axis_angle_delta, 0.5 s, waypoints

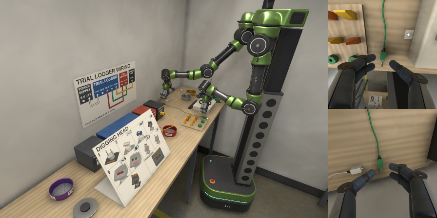R 670 -143 69, 16 13 -98, 41 89 18, 29, tips 0 -24 145, 12 22 146, -12 23 146. L 308 27 67, -2 7 -100, -41 -91 -5, 30, tips 0 24 146, 12 -23 147, -12 -23 146. Base. Camera 447 1371 766, 13 -87 -47, -99 -17 4

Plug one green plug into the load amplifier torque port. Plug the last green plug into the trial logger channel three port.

right position: 0.0 0.0 -5.1; gripper: 2.9; thumb: 0.0 0.0 0.0; index: 0.0 0.0 0.0; middle: 0.0 -0.1 0.0
left position: -0.5 0.2 -5.0; rotation: 0.08 0.27 0.96 0.5; index: 0.0 0.0 0.0; middle: 0.0 0.0 0.0
base: 0.0 0.0 0.0
